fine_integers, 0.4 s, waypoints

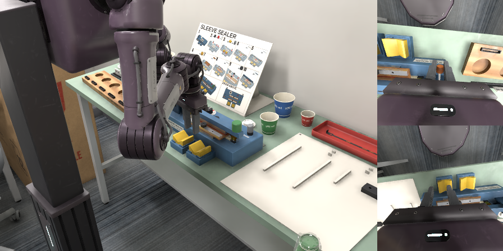R 310 -96 143, 0 -1 -100, 10 99 -1, 33. L 381 136 89, -1 0 -100, 5 100 0, 17. Base. Camera -369 -870 779, 56 65 -52, 73 -68 -6
31048,-9601,14327,1631,31358,-94,3263,38131,13594,8855,-830,-31338,48,1667,0,0,0

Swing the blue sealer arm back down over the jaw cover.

31044,-9603,14326,1630,31358,-104,3263,38976,13492,8905,-841,-31343,42,2,-1,-5,0
